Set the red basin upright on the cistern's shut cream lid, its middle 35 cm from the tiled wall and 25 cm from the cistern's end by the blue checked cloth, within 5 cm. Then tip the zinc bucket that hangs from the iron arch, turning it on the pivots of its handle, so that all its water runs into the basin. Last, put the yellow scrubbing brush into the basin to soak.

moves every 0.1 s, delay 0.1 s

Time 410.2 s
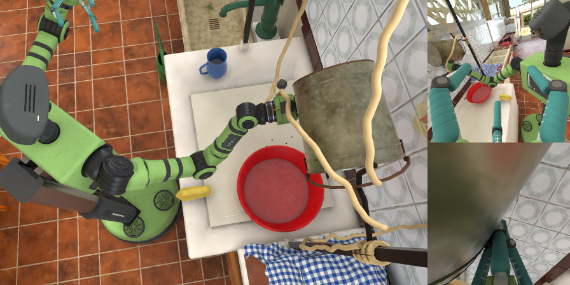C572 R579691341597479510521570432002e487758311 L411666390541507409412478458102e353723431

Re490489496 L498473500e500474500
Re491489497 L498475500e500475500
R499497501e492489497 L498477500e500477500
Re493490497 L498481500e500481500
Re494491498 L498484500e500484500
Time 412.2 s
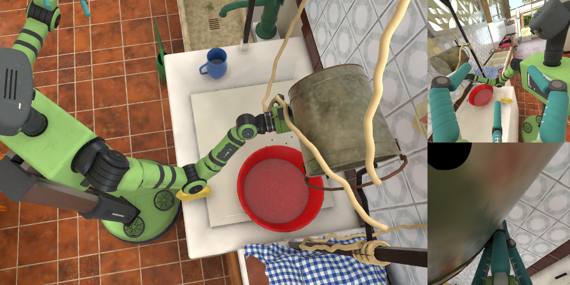C572 R580703338597479515524548416002e479756295 L411651390541507409412478458102e353708431

R502526481481503498500
R503526478480504498500
R503527474479504497500
R503527470478504497500
R503526466478504498500e492496460
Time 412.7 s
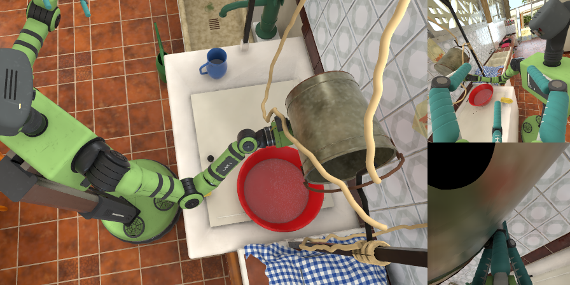C572 R581713330597480517522526406002e476758284 L411651390541507409412478458102e353708431

R503525464478505498500e492494460
R504523461478505498500e492492462
R504521458478505498500
R504518456478505498500
R503516453479506499500
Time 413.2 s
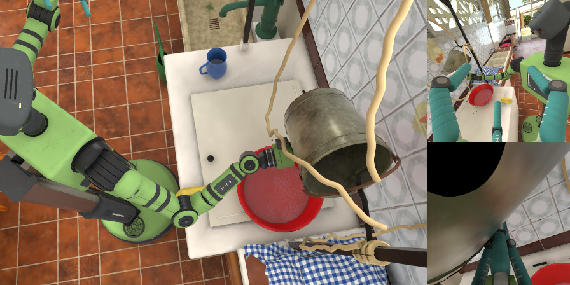C572 R583725316597482517517495402002e472757269 L411651390541507409412478458102e353708431

R502514452479506499500
R501513451479507500500
R501514451479507500500
R502512451479507500500
R503510450479507500500
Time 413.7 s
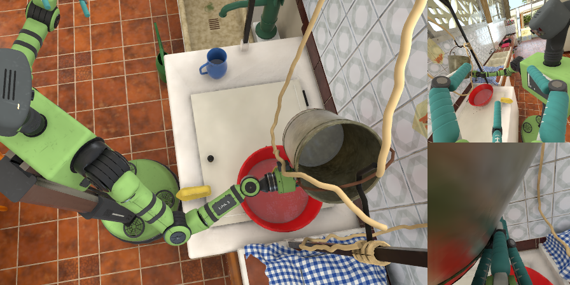C572 R585731296598485515509465407002e468752256 L410651389541507409412478458102e353708431

R503507450479508500500e491484474
R501504450480509500500e491484476
R498502451481509500500e491484478
R495500454483510500500e490486480
R493498458484510500500
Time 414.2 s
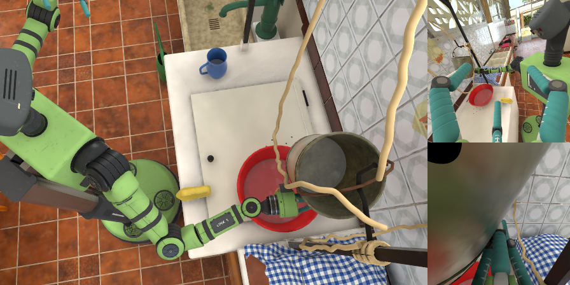C572 R585734276599487508499440420002e464746245 L410651389541507409412478458102e353708431

R491497463486511501500
R489497467488512501500
R488497472489512501500
R487498474490512500500
R487499477491511500500
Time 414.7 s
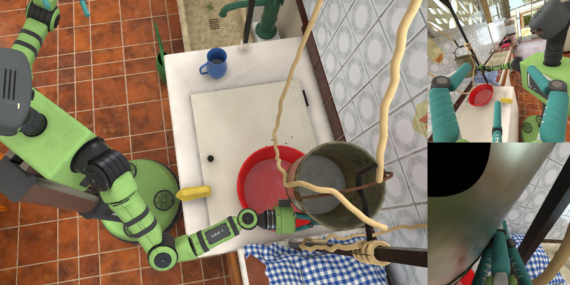C572 R582732261599488497489425435002e460742239 L410651390541507409412478458102e353708431

R487499478492511500500
R488499481493509500500
R489498482494509500500
R491498484494507500500
R492497485494506500500e494496494
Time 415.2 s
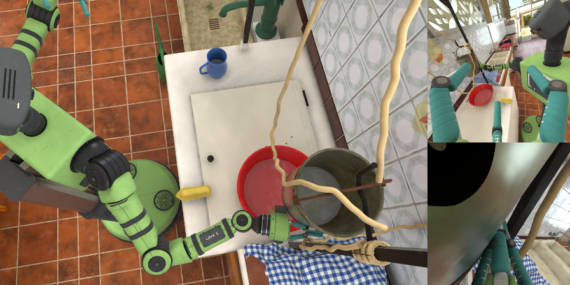C572 R577730252598486485480418446002e456741236 L410651390541507409412478458102e353708431

R494497486495505500500e495495494
R495497489495504500500
R497498492
R498499496
hold
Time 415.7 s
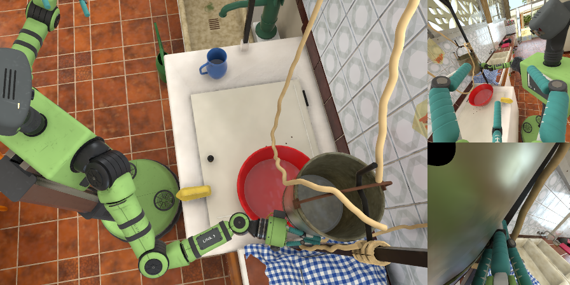C572 R575729247597485480477415454002e454740234 L410651390541507409412478458102e353708431

hold
hold
hold
hold
hold
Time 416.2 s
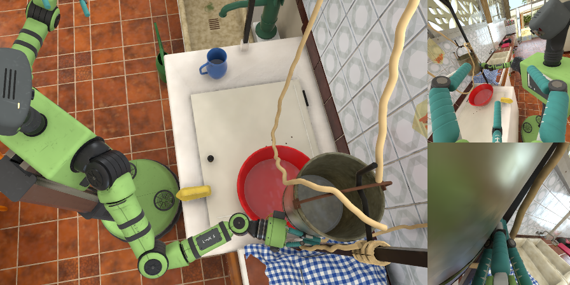C572 R574729247597485479477414454002e454740234 L410651390541507409412478458102e353708431

R485502503
R470505507
R452511511501500501500e460511492
R441516513502500502500e450518497
R438528516507501506500e447522502
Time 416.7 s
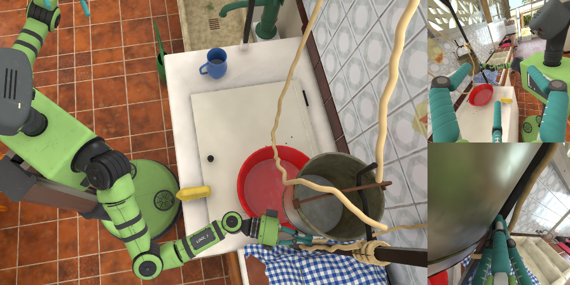C572 R567731249597486479477414454002e447742233 L410651390541507409412478458102e353708431

R440540519512502511500
R445552522516502516500
R449559524519503519540
R450563525520503520540e466509506
R450564525520503521540
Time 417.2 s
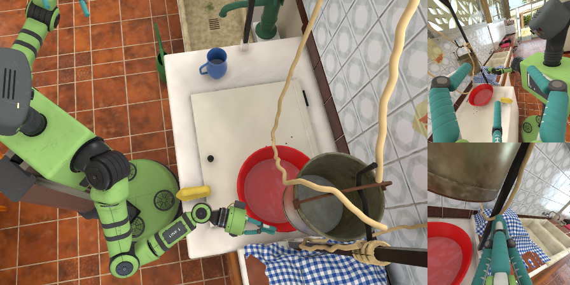C572 R543747256597504476489420441005e428749234 L410651390541507409412478458102e353708431

R451565525520502521540
R452565526520502520525
R453566527520503520500e472509513
R454566528520503520500e474508513
R453565529519503520500e475506512
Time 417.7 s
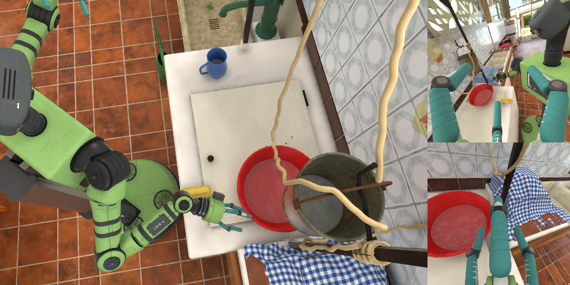C572 R522775267589540479508442419070e413753239 L410651390541507409412478458102e353708431

R452562529519502519500
R448558531518502519500
R445555532518502519500
R442551534518502519500
R441546535519503519500
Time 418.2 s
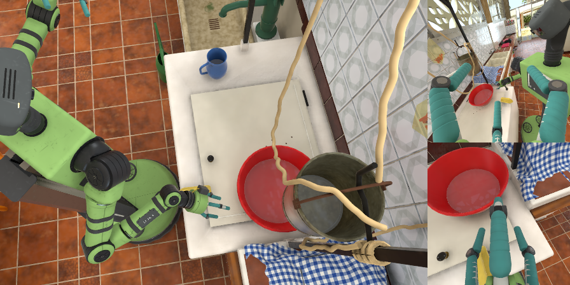C572 R503798278576564489516465408071e404755243 L410651390541507409412478458102e353708431

R442538535518503518500e475495508
R445530533517502517500e478492505
R452522529514501515500e482492503
R460516523511501512500e484492503
R474509515507501508500
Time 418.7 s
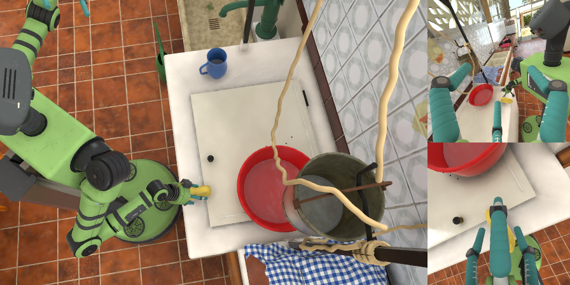C572 R480813292558581504518492402070e393753248 L410651390541507409412478458102e353708431

hold
R496501503
hold
hold
hold
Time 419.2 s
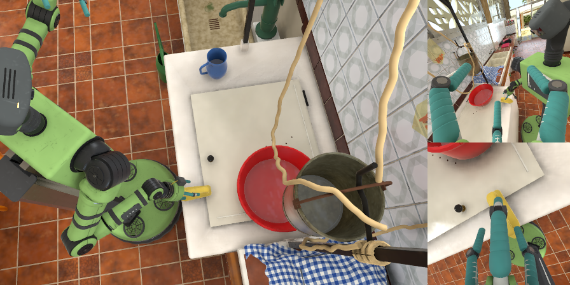C572 R474815296552585509517500402070e390752248 L410651390541507409412478458102e353708431

R504511501
R509522501
R513532502
R514534502
R512531502
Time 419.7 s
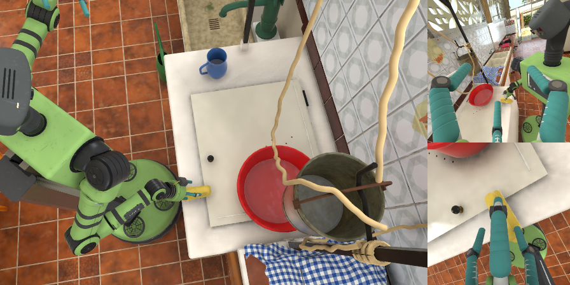C572 R476821296552585509518500402070e393754250 L410651390541507409412478458102e353708431

R509525502
R506516501
hold
hold
R500501500501500500460
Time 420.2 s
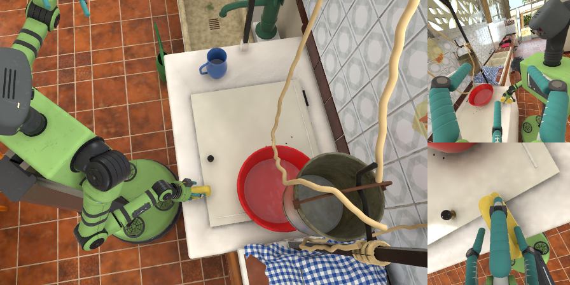C572 R480830297552585509518500402071e396759253 L410651390541507409412478458102e353708431

R500500500500500500460
R500500499500500500460
R500500500500500500460
R499500500500500500462
hold
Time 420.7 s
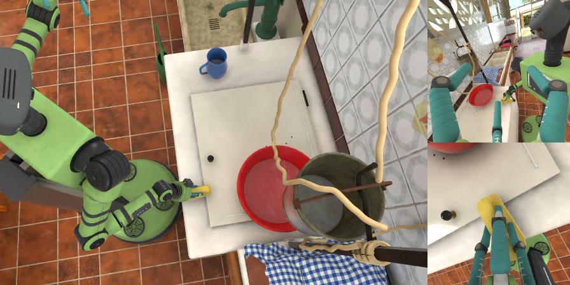C572 R480830297552585509518500402037e396759252 L410651390541507409412478458102e353708431

R500499500
R500491500
R502482500
R508472500
R514467501
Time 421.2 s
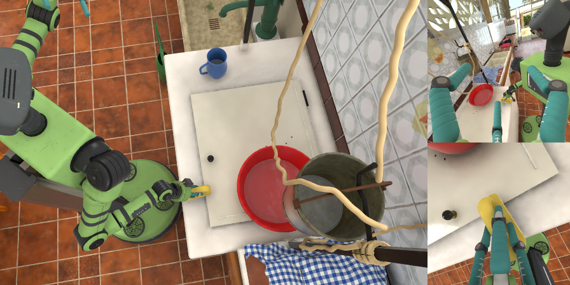C572 R480828297552585509518500402037e396758252 L410651390541507409412478458102e353708431

R519466501
R520469501
R516478501
hold
hold
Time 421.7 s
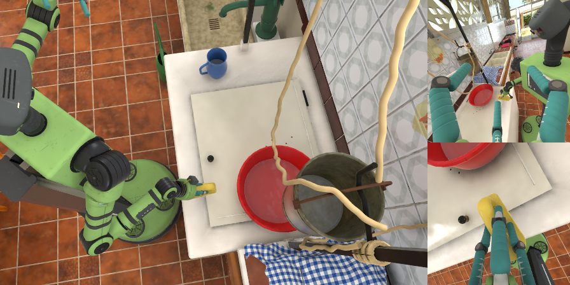C572 R487815297552585509518500402037e403759248 L410651390541507409412478458102e353708431

hold
hold
hold
R509490500e512500494
R519479500
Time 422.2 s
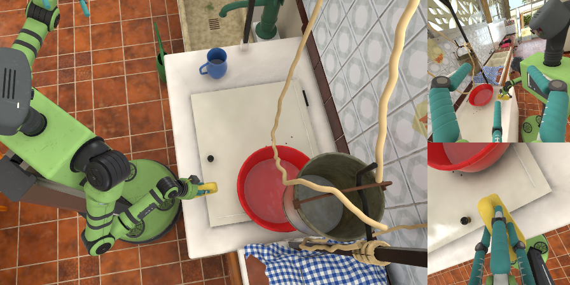C572 R487815297552585509518500402037e403759248 L410651390541507409412478458102e353708431

R530467501
R537461501
R545462502
R552466503
R559477503
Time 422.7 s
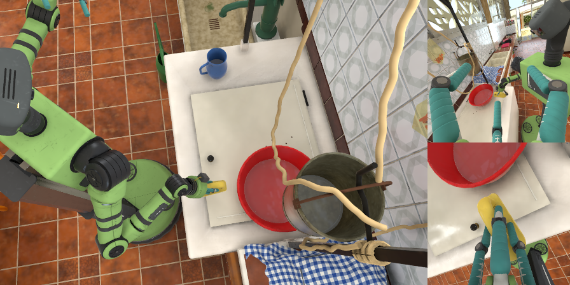C572 R500802297552585509518500402037e421761246 L410651390541507409412478458102e353708431

R563486503
R566493503
R566497503
R566498503
R566499503
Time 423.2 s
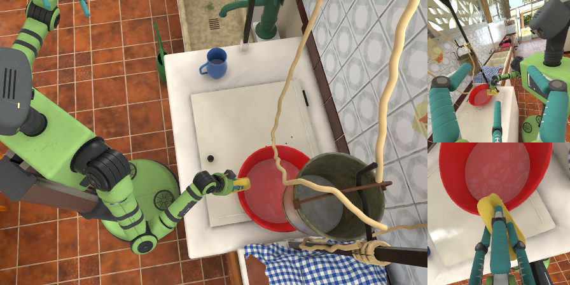C572 R524797299552585509518500402037e441762250 L410651390542507409412478458102e353708431

R566499503
R566499502
R565503502
R563509502
R553525502
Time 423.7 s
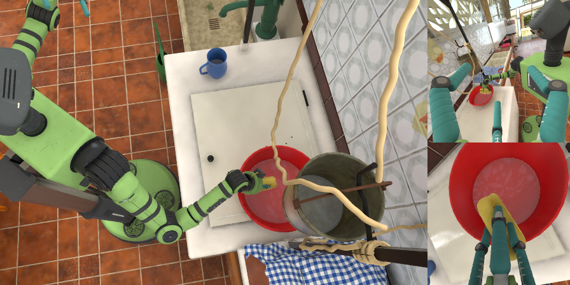C572 R551797300552585509517500402037e462759258 L410651390542507409412478458102e353708431

R541540502
R527552502
R517556501
R509553501
R504547501
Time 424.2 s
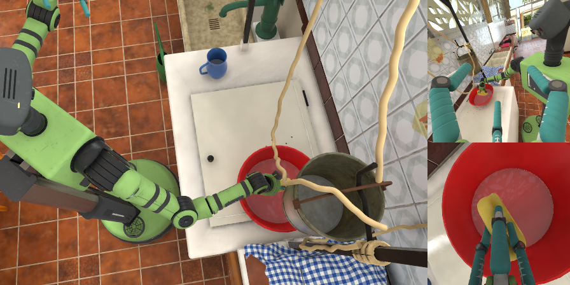C572 R568812300552585509517500401037e473757271 L410651390542507409412478458102e353708431

R500537501
R499529501
R498518501
hold
hold
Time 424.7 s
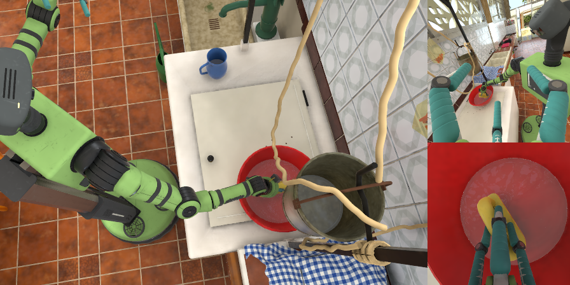C572 R569827301552585509517500402037e475758278 L410651390541507409412478458102e353708431

hold
hold
hold
hold
R500501500500500500529
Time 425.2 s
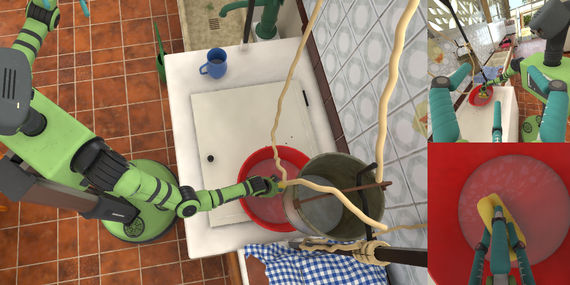C572 R569828301552585509518500402037e475758278 L410651390541507409412478458102e353708431

hold
hold
hold
R500498500
R496487499
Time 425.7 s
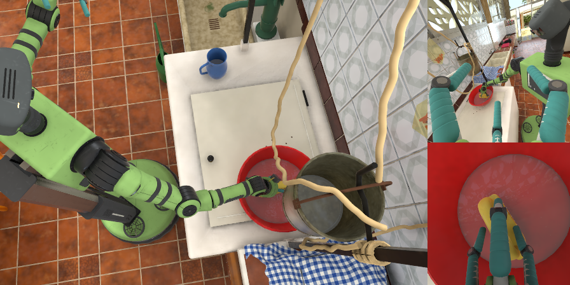C572 R569828301552585509518500402066e475758279 L410651390541507409412478458102e353708431

R492473498500500500503
R487459497
R481450497500500500509
R470450497
R460454497500500500507
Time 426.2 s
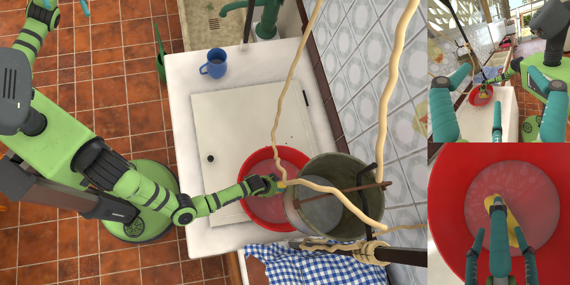C572 R564815300552585509517500402076e469758267 L410651390541507409412478458102e353708431

R449462498
R443468498500500500508
R439472498
R439473498500500501506
R441475498e464500476
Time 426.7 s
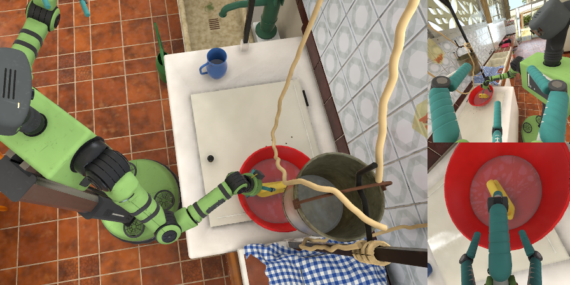C572 R543800299553584509518500402094e454760254 L410651390541507409412478458102e353708431

R446477499500500501504
R453481499
R462484499
R475490499
R487495500
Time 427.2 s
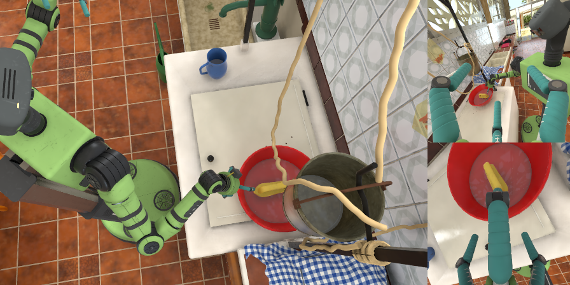C572 R525792299553585509518500402102e444760248 L410651390541507409412478458102e353708431

R495499500
hold
hold
hold
hold
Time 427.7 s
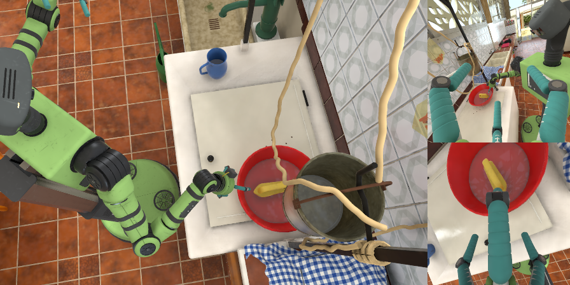C572 R521790298552585509518500402102e442760247 L410651390541507409412478458102e353708431

hold
hold
hold
hold
hold
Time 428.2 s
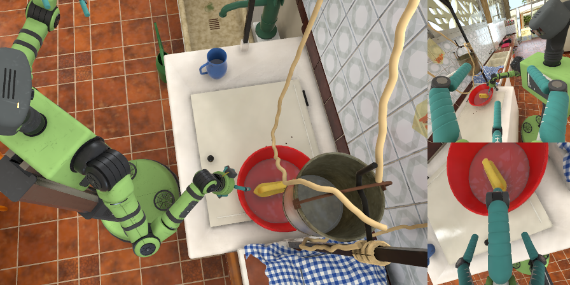C572 R521790298552585509518500402102e442760247 L410651390541507409412478458102e353708431

hold
hold
hold
hold
hold
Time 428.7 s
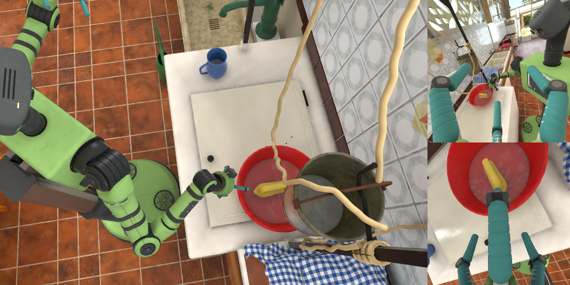C572 R521790298552585509518500402102e442760247 L410651390541507409412478458102e353708431

hold
hold
hold
hold
hold
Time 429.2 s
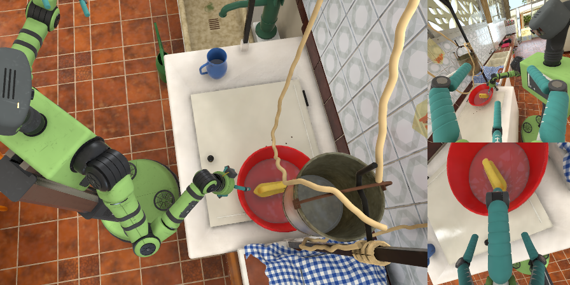C572 R521790298552585509518500402102e442760247 L410651390541507409412478458102e353708431

done
